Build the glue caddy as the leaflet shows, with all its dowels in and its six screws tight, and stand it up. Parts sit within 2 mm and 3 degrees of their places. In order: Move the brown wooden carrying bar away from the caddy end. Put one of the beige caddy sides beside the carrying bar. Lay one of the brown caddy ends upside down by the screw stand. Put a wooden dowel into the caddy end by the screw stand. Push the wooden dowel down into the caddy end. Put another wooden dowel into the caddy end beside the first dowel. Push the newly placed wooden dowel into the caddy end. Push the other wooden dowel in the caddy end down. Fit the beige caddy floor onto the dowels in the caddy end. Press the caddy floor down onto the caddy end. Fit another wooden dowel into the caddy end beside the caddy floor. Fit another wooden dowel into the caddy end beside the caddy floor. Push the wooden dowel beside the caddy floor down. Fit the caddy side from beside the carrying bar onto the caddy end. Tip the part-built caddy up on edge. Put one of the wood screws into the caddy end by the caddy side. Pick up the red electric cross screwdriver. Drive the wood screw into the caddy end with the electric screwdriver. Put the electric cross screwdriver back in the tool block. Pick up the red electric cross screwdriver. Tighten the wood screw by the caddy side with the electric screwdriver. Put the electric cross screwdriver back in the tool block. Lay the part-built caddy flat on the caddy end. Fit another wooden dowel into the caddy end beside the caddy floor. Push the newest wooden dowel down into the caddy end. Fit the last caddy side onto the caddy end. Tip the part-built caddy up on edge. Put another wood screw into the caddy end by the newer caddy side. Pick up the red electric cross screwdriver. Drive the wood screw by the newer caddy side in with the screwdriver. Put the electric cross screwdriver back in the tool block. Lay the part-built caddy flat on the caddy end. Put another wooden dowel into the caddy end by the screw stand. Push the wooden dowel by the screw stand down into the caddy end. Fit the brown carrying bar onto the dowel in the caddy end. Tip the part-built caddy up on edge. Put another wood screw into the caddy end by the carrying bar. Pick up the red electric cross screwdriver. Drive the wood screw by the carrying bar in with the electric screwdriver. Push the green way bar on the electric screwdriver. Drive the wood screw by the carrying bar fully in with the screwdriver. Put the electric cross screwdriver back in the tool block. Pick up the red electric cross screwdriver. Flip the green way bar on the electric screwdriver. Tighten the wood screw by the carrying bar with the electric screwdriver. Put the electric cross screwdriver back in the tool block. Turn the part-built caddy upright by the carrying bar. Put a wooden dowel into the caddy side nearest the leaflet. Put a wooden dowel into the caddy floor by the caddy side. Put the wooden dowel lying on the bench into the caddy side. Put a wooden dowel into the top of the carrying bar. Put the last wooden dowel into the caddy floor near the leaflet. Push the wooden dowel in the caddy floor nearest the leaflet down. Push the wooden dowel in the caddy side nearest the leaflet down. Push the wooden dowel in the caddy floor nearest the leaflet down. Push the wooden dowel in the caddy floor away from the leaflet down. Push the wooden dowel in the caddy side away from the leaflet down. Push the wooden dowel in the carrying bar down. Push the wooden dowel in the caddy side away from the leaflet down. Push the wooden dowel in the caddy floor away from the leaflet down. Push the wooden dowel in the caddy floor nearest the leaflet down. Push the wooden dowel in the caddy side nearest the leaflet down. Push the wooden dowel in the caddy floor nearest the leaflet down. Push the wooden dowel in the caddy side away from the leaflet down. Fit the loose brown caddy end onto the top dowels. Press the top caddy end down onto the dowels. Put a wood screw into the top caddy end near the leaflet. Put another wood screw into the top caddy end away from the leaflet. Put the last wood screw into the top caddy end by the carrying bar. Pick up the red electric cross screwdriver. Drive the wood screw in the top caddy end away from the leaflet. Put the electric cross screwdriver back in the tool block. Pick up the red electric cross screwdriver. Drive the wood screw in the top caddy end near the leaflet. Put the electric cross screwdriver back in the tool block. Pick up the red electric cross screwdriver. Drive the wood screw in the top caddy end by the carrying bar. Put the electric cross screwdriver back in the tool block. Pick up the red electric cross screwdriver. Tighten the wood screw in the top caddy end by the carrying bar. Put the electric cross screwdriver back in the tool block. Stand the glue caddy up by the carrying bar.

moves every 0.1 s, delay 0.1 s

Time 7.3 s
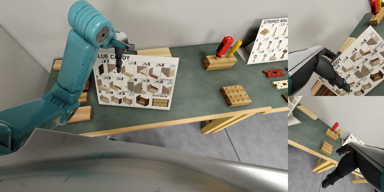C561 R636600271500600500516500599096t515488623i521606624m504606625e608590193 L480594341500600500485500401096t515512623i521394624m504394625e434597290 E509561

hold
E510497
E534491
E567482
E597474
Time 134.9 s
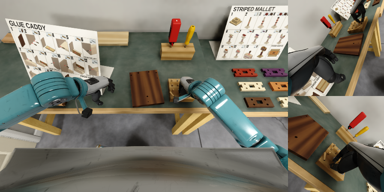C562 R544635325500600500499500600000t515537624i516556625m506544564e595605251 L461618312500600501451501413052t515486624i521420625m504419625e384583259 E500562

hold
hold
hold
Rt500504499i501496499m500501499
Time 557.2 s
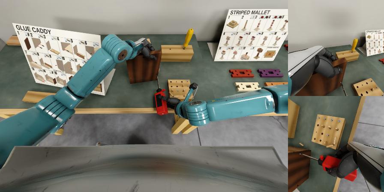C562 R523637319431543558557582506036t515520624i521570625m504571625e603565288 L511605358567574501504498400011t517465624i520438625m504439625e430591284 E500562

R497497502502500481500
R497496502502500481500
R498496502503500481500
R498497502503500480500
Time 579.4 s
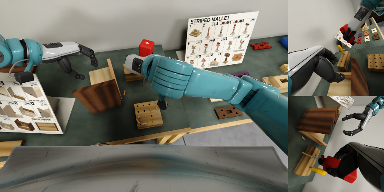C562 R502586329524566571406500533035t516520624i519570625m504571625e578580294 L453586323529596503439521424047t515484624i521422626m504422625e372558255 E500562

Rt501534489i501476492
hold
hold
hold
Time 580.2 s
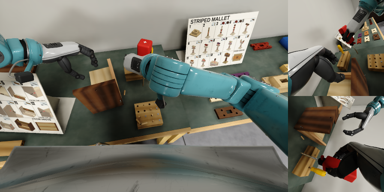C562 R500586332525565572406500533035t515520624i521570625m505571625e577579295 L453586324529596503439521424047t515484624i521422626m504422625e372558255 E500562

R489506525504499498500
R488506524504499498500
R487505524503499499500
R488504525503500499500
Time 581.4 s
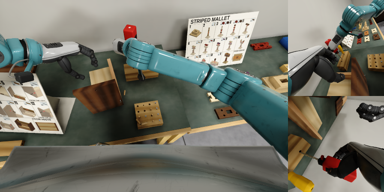C562 R487594363527555579405501531035t515520624i522570625m504571625e565576299 L453586324528596503439521424047t515484624i521422626m504422625e372558255 E500562

R499501503
hold
hold
hold
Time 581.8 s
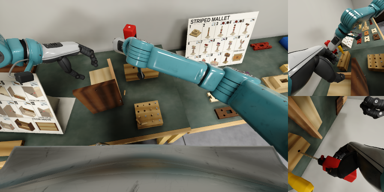C562 R487595364527555579405501531035t515520624i522570625m504571625e565576299 L453586324529596503439521424047t515484624i521422626m504422625e372558255 E500562

Rt503534489i499477492
R500501500
R500503501
R500504501501500501500
R500504500
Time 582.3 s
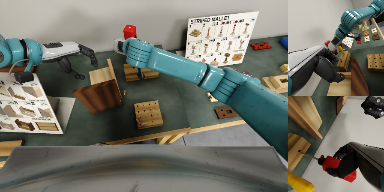C562 R487596365526555579405500531035t515520624i522570625m505571625e565577298 L453586324529596503439521424047t515484624i521422626m504422625e372558255 E500562

R500504500
R500503500501500500500
R500502500
R500501500501500501500
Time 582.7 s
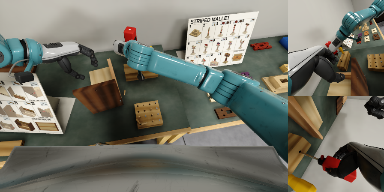C562 R487598365526554580405500531035t515520624i522570625m505571625e565578298 L453586324529596503439521424047t515484624i521422626m504422625e372558255 E500562

R499501500
hold
hold
R500499499
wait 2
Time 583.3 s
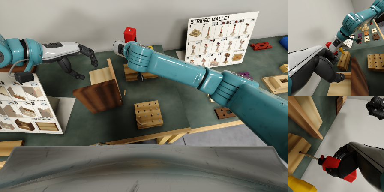C562 R487598365525554580405499531035t515520624i522570625m505571625e565578297 L453586324529596503439521424047t515484624i521422626m504422625e372558255 E500562

hold
R500502500
R500506500e501499500
R500510499
R500511499
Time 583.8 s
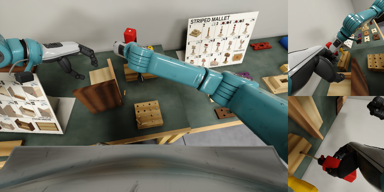C562 R487600365526554580405499531035t515520624i522570625m505571625e565578297 L453586324529596503439521424047t515484624i521422626m504422625e372558255 E500562

R500514498
R500514499
R500514499t504534489
R500513499
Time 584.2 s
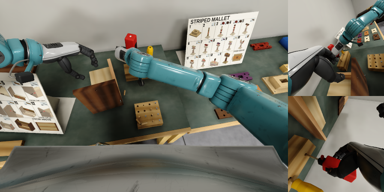C562 R487606365526554580405499531035t515520624i522570625m505571625e565581296 L453587324529596503439521424047t515484624i521422626m504422625e372558255 E500562

R500513499
R500512499
R500511499
R500508500
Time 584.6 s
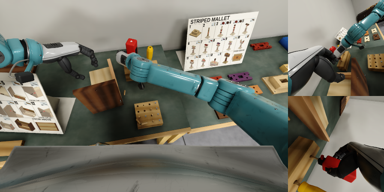C562 R487612364526554580405499531035t516520624i522570625m505571625e565584293 L453587324529596503439521424047t515484624i521422626m504422625e372558255 E500562

R499505501
R499503501
R500501500
hold
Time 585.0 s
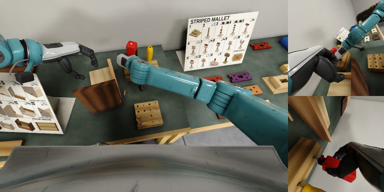C562 R487614365526554580405499531035t516520624i522570625m505571625e564584293 L453587324529596503439521424047t515484624i521422626m504422625e372558255 E500562

hold
Rt502526493i498482495m500491497
R500499501t501509499i499494499m500497499
Rt500499500i500501500m500501500
R500498500t500499500i501501500
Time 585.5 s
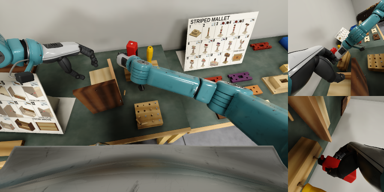C562 R485614364525554580405499530038t516518625i521571626m505571625e563583293 L452586323529596503439521423047t515484624i521422626m504422625e371557254 E500562

Rt500499500i501502500m500502500
Rt500499500i500502500m500502500
R500500500t500496500i500506500m500506500
Rt499496500i500507500m500506500
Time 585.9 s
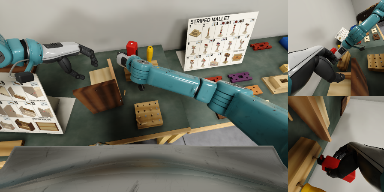C562 R487614365525554580405499531044t516515625i522574626m504575625e564584293 L453587324529596503439521424047t515484624i521422626m504422625e372558255 E500562

Rt499498500i499505500
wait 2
Rt500499500i500502500m500503500
Rt500497500i500504500m500504500
hold
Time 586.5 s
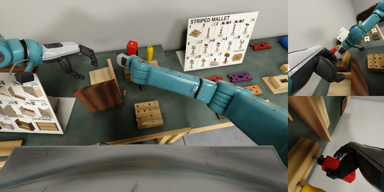C562 R485613364525554580405499530052t515513625i521580626m504580625e564583293 L452586323529596503439521423047t515484624i521422626m504422625e371557254 E500562

hold
R500500500499500500500
R500498501497500501500
R500496501494500502500
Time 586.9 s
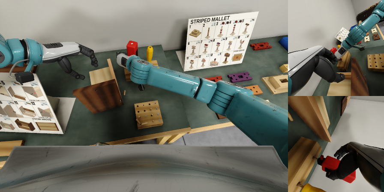C562 R485614364525554580405499530057t515511625i521583626m504583625e564583293 L452586323529596503439521423047t515484624i521422626m504422625e371557254 E500562

R501494502491500503500
R502492503488500504500
R502491503486500504500
R501491504486500504500
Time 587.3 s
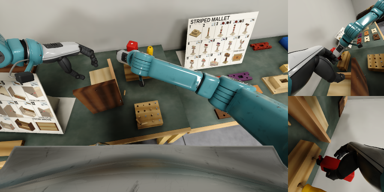C562 R486611365522567571405499530057t515511625i521583626m504583625e564578297 L452586323529596503439521423047t515484624i521422626m504422625e372557254 E500562

R501491504486500504500
R501491504486500504500
R502492503486500504500
R501494503487500505500
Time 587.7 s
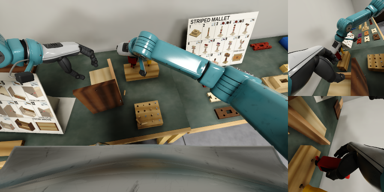C562 R486608366518580557405500530057t515511625i521583626m504583625e564574300 L452586323529596503439521423047t515484624i521422626m504422625e372557254 E500562

R501496502487500505500
R501497502486500504500
R501498503486500504500
R501498503486500504500
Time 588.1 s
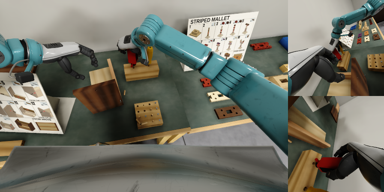C562 R486607366512591540405499531057t515511625i521583626m504583625e563570302 L452586323528596503439521423047t515484624i521422626m504422625e371557254 E500562

R501498503486500504500
R501497503487500504500
R501497503487500504500
R501498503487500504500
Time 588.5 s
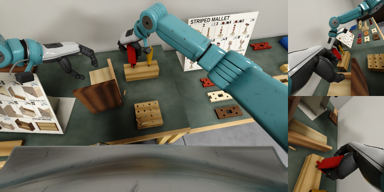C562 R487606366507598521405500530057t515511625i521583626m504583625e559566304 L452586323528596503439521423047t515484624i521422626m504422625e371557254 E500562

R501499503489500504500
R501499502491500503500
R500499501494500502500
R499499500496500501500
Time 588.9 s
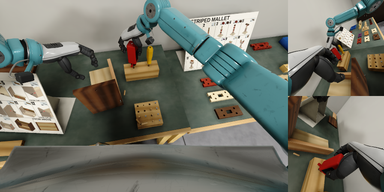C562 R488606368501600503405500531057t515511625i521583626m504583625e554562306 L453587324529596503439521424047t515484624i521422626m504422625e372558255 E500562

R500500500
hold
hold
hold
R500502500t500501500
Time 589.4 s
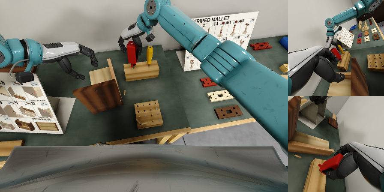C562 R487605367500600500405500530057t515511625i521583626m504583625e553561305 L452586323529596503439521423047t515484624i521422626m504422625e371557254 E500562

R500505500t500503500i500498500m500497500
R500507499t500505500m500498500
R500509499t500514498i500492499m500496499
R500510500t500503500i500496500m500497500e501501500
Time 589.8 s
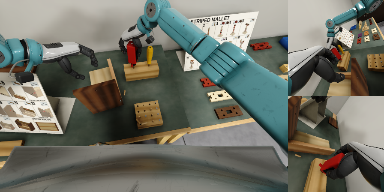C562 R487608367500600500405500530048t515517624i521580625m504580625e553562305 L452586323529596503439521423047t515484624i521422626m504422625e371557254 E500562

R499510500t500506499i500495499m500496499e501499501
R499508500t501513498i500490499m500493499e501499501
R499506499t500498500i500499500m500498500e501500500
R500504499i500502501
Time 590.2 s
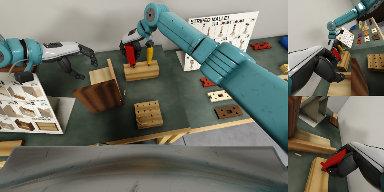C562 R488612367500600500405500531038t516521624i521574625m504575624e554562305 L453586324529596503439521424047t515484624i521422626m504422625e372558255 E500562

R500505500t500495501
Ri500501500
hold
Rm499500501
Rt500501500
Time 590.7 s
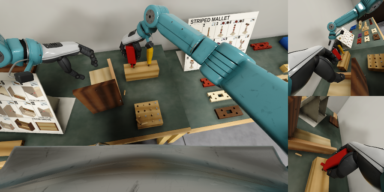C562 R488613367500600500405500531045t515516625i521576625m504577626e554562305 L453586324529596503439521424047t515484624i521422626m504422625e372558255 E500562

Ri500497500
Ri500495500
Ri500495500
Ri500498500
Rt500505499m501498499
Rt500509499i500496499m501496499
Rt500511499i500493499m500495499
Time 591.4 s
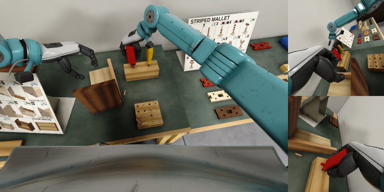C562 R488613367500600500405500531041t515519624i521573626m504576625e554563305 L453586324529596503439521424047t515484624i521422626m504422625e372558255 E500562

R500501500
R500502500t501509499i500492499m500494499
R500503500t501509498
R501504499
R501505499
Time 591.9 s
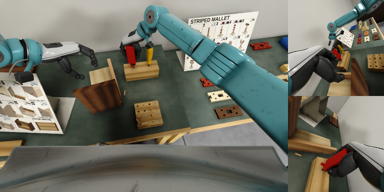C562 R486612366500600500405500530038t515520624i521572626m504575625e553562305 L452586323529596503439521423047t515484624i521422626m504422625e371557254 E500562

hold
hold
hold
hold
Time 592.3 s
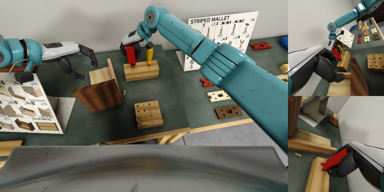C562 R486612366500600501405499530038t515520624i521572626m504574625e553562305 L452586323529596503439521423047t515484624i521422626m504422625e371557254 E500562

hold
hold
hold
hold
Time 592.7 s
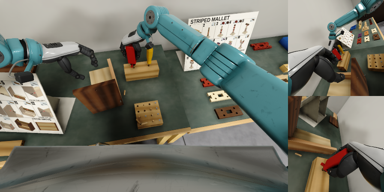C562 R486612366500600501405499530038t515520624i521572626m504574625e553562305 L452586323529596503439521423047t515484624i521422626m504422625e371557254 E500562

hold
hold
hold
hold
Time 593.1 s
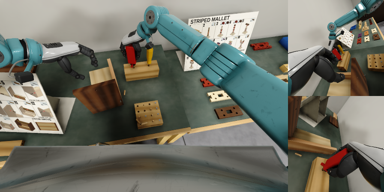C562 R486612366500600501405499530038t515520624i521572626m504574625e553562305 L452586323529596503439521423047t515484624i521422626m504422625e371557254 E500562

hold
hold
hold
hold
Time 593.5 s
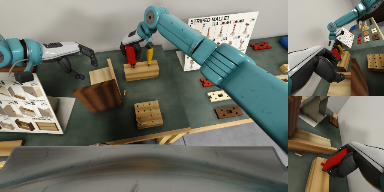C562 R486612366500600501405499530038t515520624i521572626m504574625e553562305 L452586323529596503439521423047t515484624i521422626m504422625e371557254 E500562

hold
hold
hold
hold
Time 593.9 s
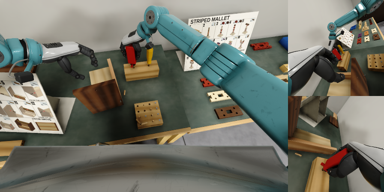C562 R486612366500600501405499530038t515520624i521572626m504574625e553562305 L452586323529596503439521423047t515484624i521422626m504422625e371557254 E500562

hold
hold
hold
hold
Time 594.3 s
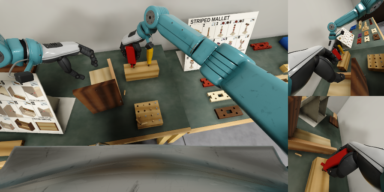C562 R486612366500600501405499530038t515520624i521572626m504574625e553562305 L452586323529596503439521423047t515484624i521422626m504422625e371557254 E500562

hold
hold
hold
hold
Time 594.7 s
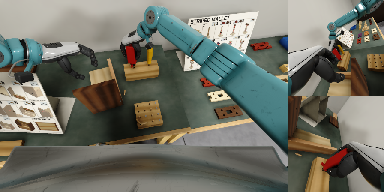C562 R486613366500600501405499530038t515520624i521572626m504574625e553562305 L452586323529596503439521423047t515484624i521422626m504422625e371557254 E500562

hold
hold
hold
hold
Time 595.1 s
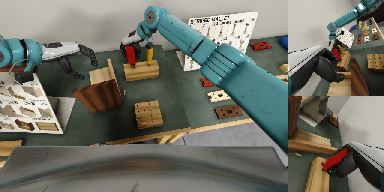C562 R486613366500600501405499530038t515520624i521572626m504574625e553562305 L452586323529596503439521423047t515484624i521422626m504422625e371557254 E500562

Rt502510499i499492498m500496499
hold
hold
hold
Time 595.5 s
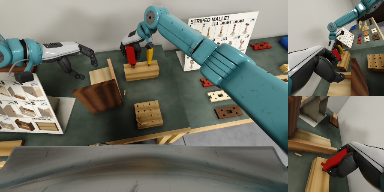C562 R486613366500600501405499530038t516520624i521572625m504574625e553562305 L452586323529596503439521423047t515484624i521422626m504422625e371557254 E500562

hold
hold
hold
Rt501513498i500490498m500495499
